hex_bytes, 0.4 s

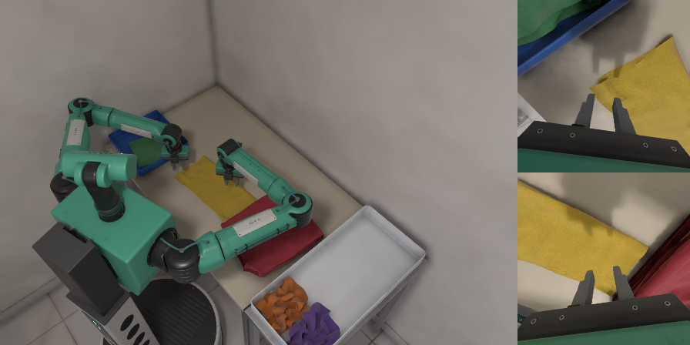R -115 1432 1059, 0 100 0, 99 0 -16, 32. L -356 1474 1179, -1 100 0, 100 1 0, 30. Base. Camera 1543, 0 79 61, 100 0 0

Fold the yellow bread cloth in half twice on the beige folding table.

6B97A586A8028014A8AF17A87D983E8067F6517B99800800800
